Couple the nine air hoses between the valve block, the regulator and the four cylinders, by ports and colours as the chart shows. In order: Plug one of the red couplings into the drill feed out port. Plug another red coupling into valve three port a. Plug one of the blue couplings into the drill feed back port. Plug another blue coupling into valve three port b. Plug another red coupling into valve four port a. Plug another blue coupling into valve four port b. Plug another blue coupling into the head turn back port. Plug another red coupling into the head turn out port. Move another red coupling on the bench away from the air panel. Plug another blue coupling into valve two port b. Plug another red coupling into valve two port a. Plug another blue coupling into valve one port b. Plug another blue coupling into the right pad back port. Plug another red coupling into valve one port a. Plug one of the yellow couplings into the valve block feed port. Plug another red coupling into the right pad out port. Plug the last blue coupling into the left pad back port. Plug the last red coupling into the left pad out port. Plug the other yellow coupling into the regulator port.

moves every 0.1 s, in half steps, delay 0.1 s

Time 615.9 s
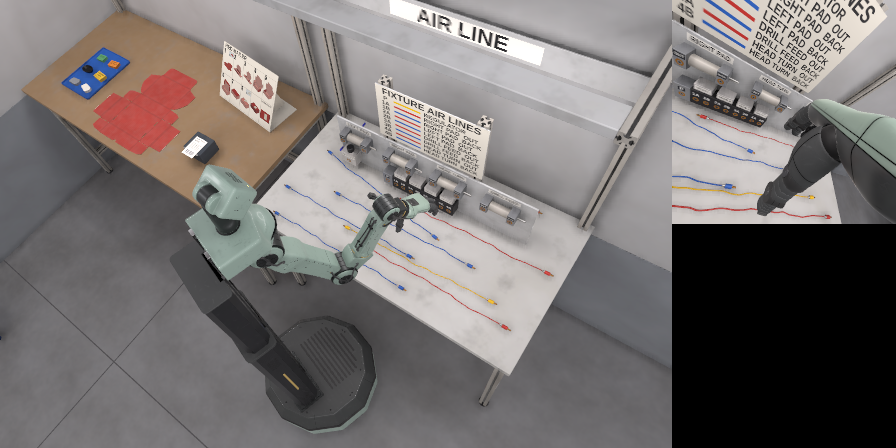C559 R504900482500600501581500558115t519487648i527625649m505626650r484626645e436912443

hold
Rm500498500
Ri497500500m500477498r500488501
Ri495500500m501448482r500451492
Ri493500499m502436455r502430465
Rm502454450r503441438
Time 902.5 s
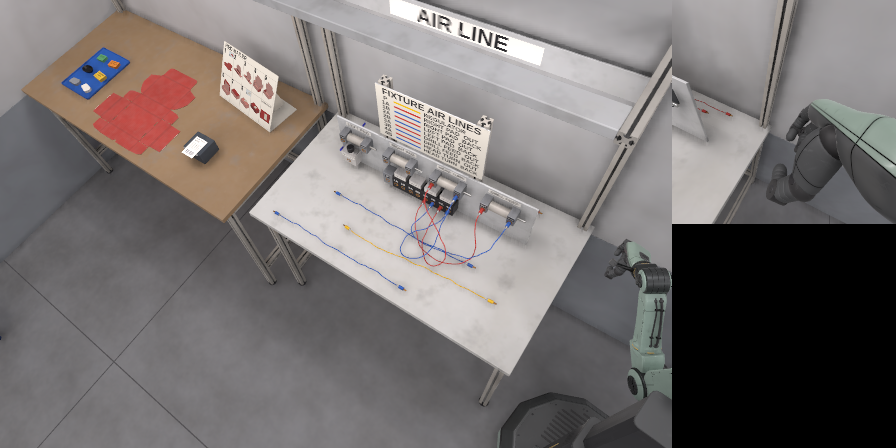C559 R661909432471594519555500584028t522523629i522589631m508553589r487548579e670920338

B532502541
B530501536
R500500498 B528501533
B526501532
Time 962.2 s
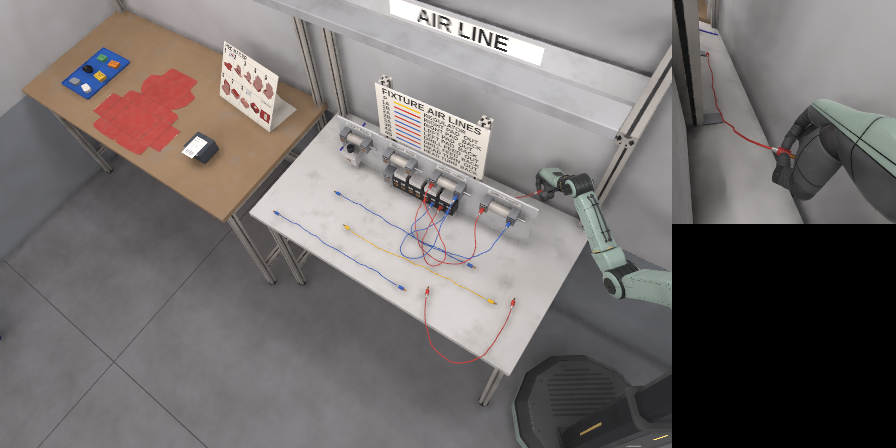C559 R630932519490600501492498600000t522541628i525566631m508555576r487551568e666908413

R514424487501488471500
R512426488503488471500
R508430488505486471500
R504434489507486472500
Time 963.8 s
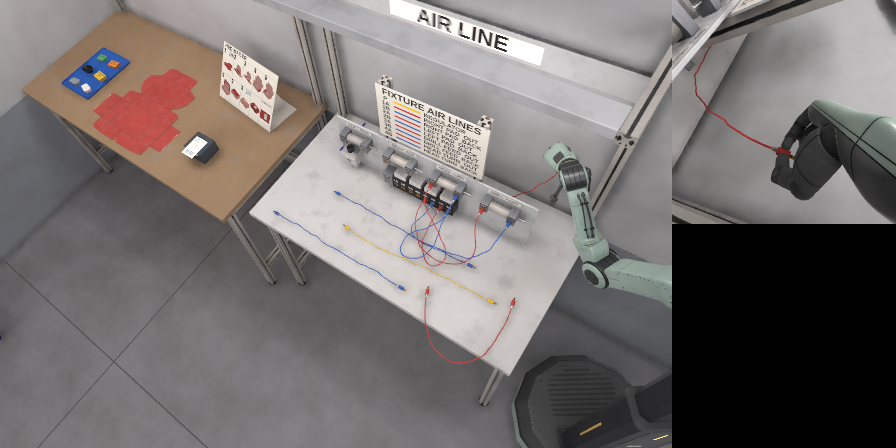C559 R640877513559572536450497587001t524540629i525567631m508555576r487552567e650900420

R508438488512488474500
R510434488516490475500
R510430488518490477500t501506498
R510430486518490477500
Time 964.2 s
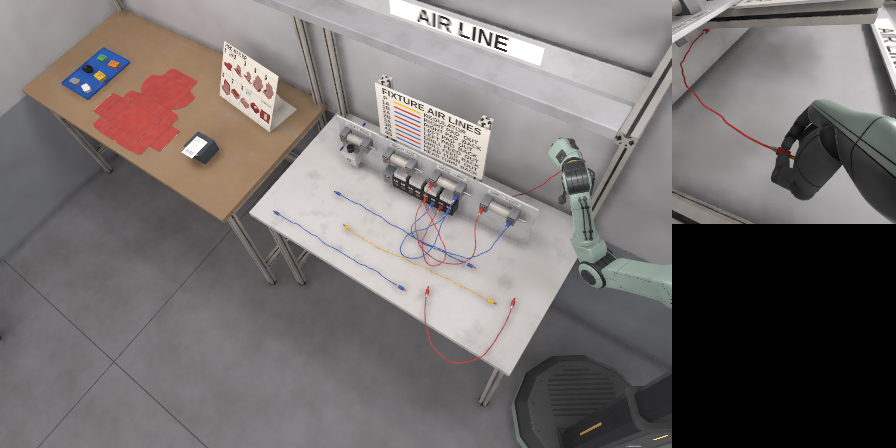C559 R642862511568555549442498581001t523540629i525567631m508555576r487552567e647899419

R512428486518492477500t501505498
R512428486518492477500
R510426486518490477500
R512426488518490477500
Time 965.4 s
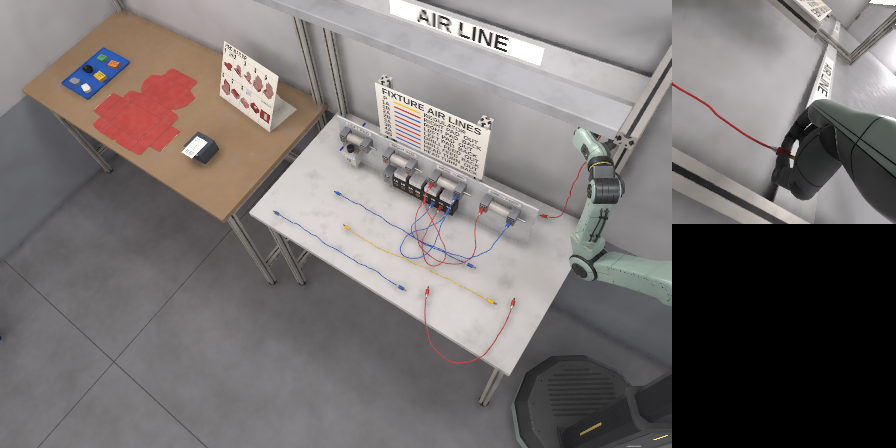C559 R649811497571502571429499571001t523540629i525566631m508555576r487552567e637890424

R487442447508500490500
R478452443509500492500i502493496
R467462439507502495500t502508497i502492495
R459470438t502507497i501493496
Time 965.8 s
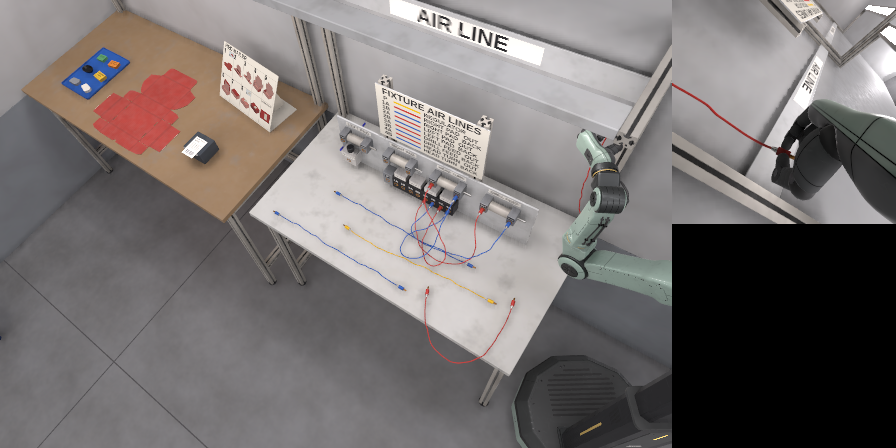C559 R644800485570493571429499571001t523540629i526566630m508555576r487552567e626885421

R455478437t502508497i501492496
R455482437502502498500t502509496i501491495
R454484435t502510496i502490494
R452488435t502509496i502491495
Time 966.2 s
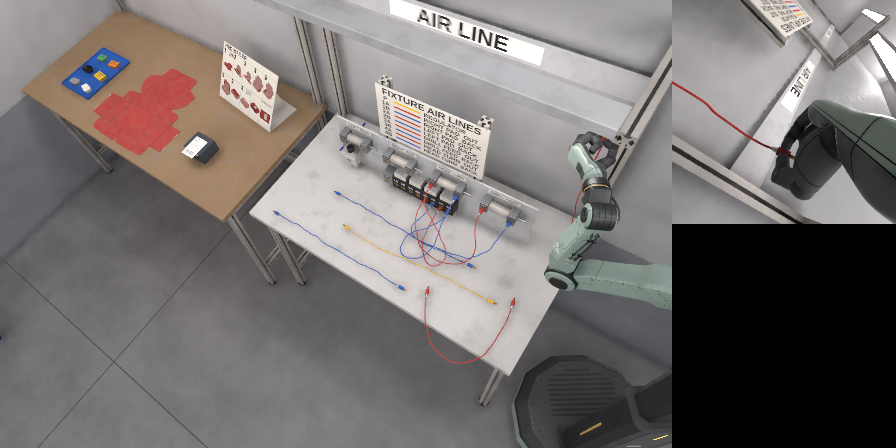C559 R634795471571492570430500571000t523541629i525566630m508555576r487552567e613881409

R452490433502500500500t502508497i502493496
R452492433t502509496i502492495
R452492435t502510496i501490494
R453494437t502509497i501491495
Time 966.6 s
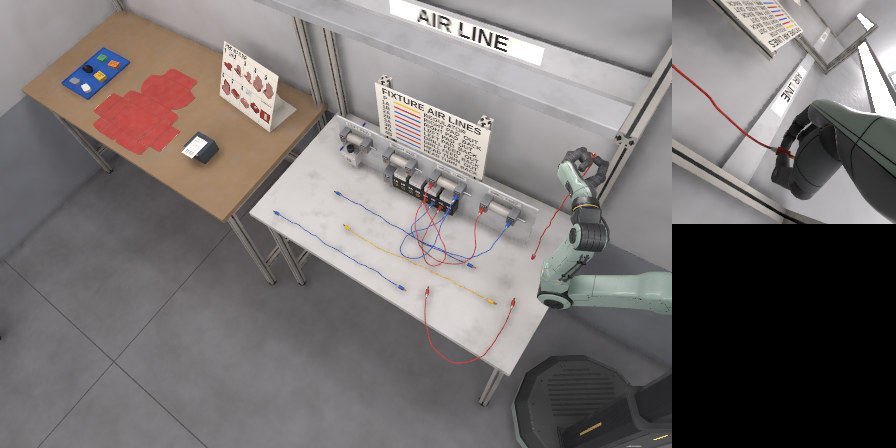C559 R623793456570491570429499571000t523541629i525566630m508555576r487552567e604880393

R454496435500496498500t501505498i500495497
R454496435500492498500t501506498i501494497
R452496435500492500500t501505498i500495497
R449498438500492502500t501507497i501494496
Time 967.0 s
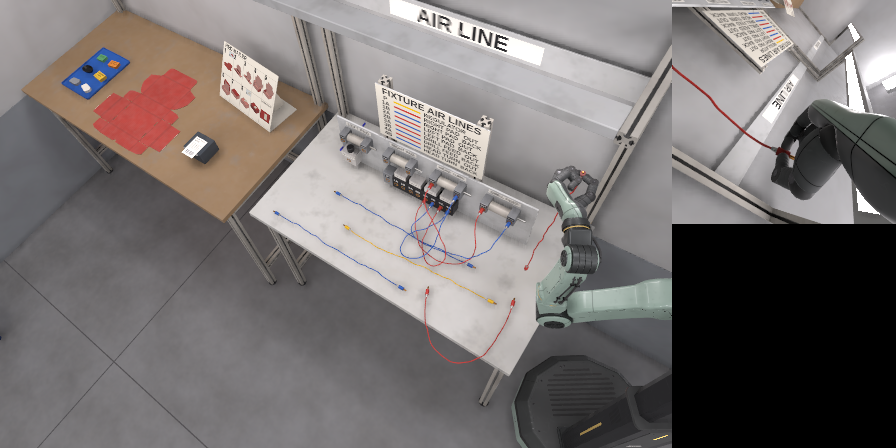C559 R612792441567491574426500567001t523541629i525566630m508555576r487552567e599879377

R449498440498492502500t501505498i501495497
R449498440498490500500t501507497i501494496
R447498440498490500500t502505498i501495498
R445496438498492502500
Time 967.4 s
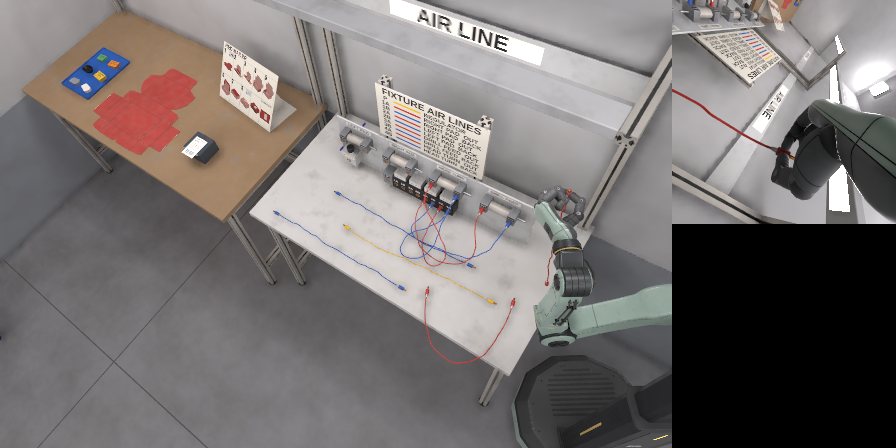C559 R600792428561492579421500562001t523541629i525566630m508555576r487552567e597877364

R445496438500490502500t501506497i501494497
R445498442500490500500
R451498450498492500500t500505498i501495497
R460498456498494500500t500506498
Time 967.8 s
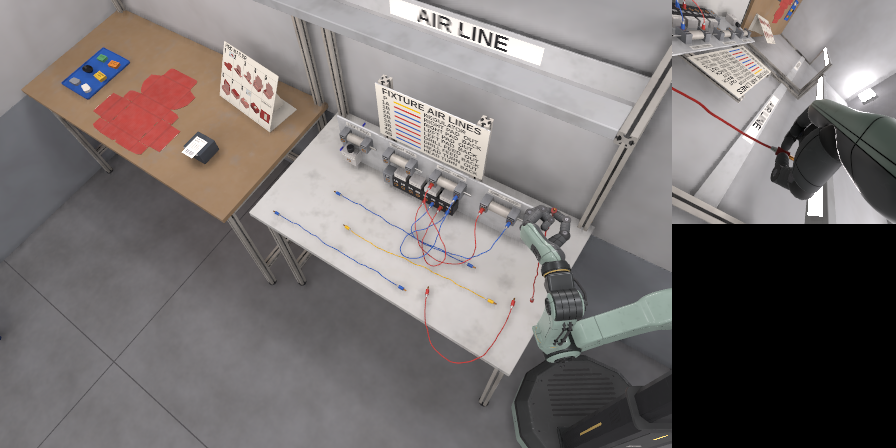C559 R587792415556493583417499556000t524541629i525566631m508555576r487552567e597875353

R470500467500494500500t500505498
R480500479
R490500490500498500500
R498500498
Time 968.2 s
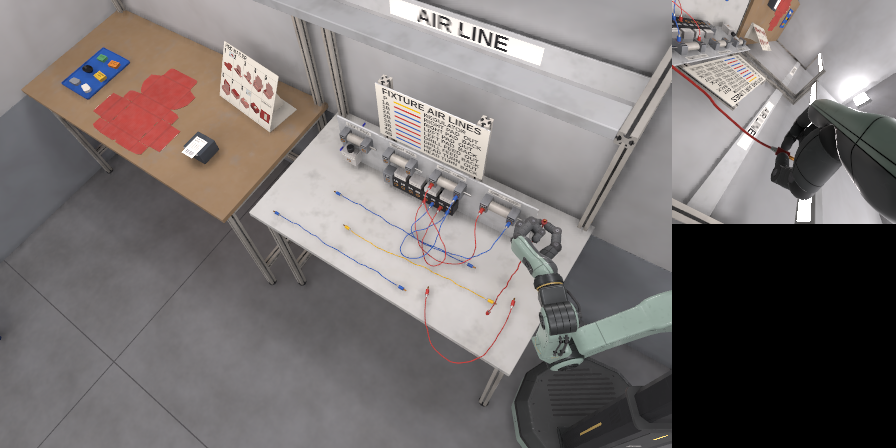C559 R582792410554493584416499554000t524541629i525566631m508555576r487552567e597874349

hold
hold
hold
hold
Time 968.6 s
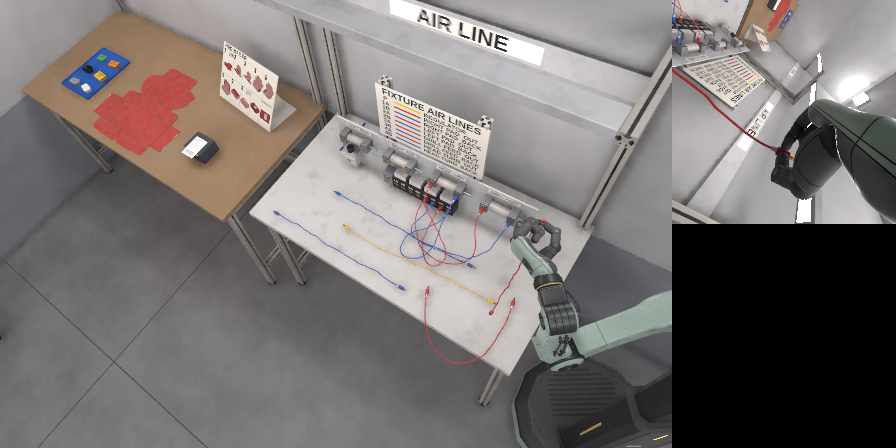C559 R582792410553493584416499554000t524541629i525566631m508555576r487552567e597874349

hold
hold
hold
hold
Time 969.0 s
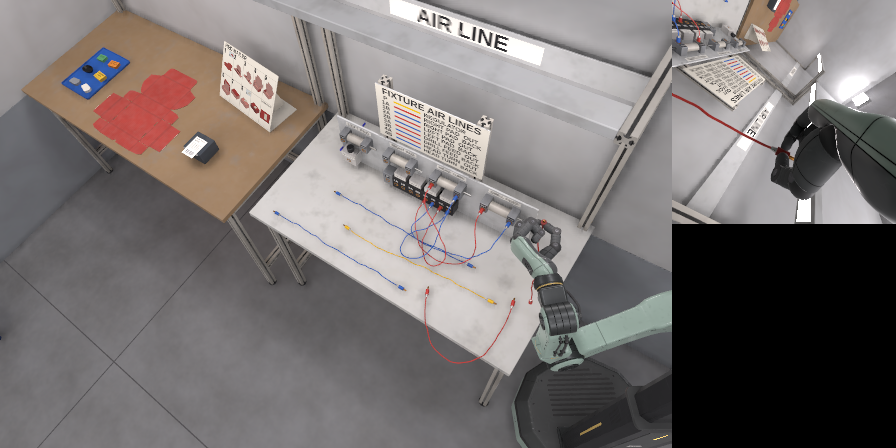C559 R582792410553493584416499554000t524541629i525566631m508555576r487552567e597874349

hold
hold
hold
hold
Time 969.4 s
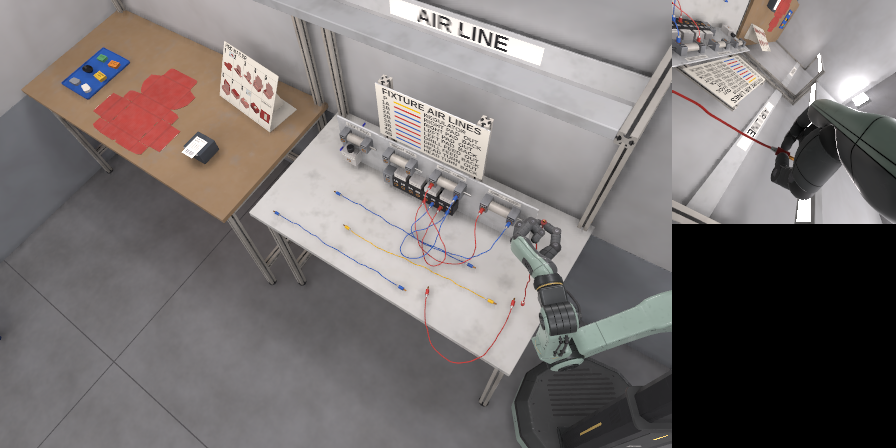C559 R582792410553493584416499554000t524541629i525566631m508555576r487552567e597874349

hold
hold
hold
hold
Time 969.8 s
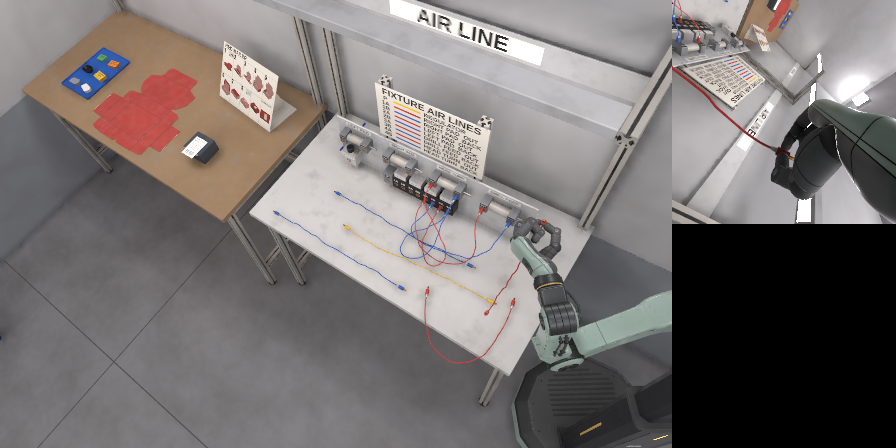C559 R582792410553493584416499554000t524541629i525566631m508555576r487552567e597874349

hold
hold
hold
hold
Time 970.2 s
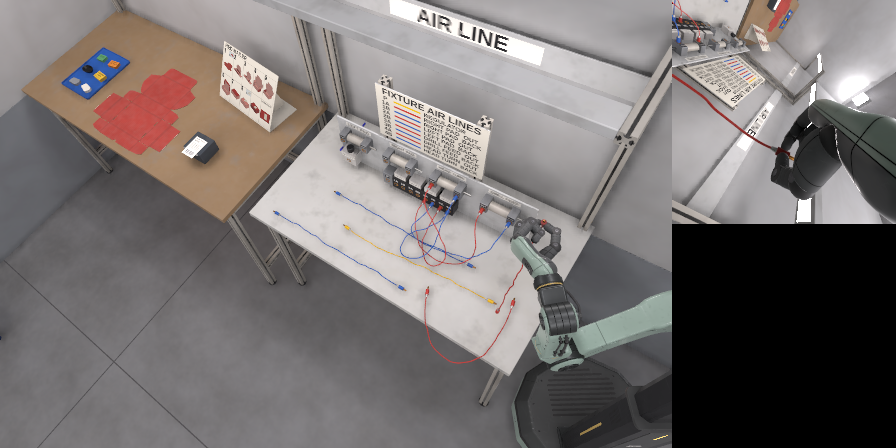C559 R582792410553493584416499554000t524541629i525566631m508555576r487552567e597874349

hold
hold
hold
hold
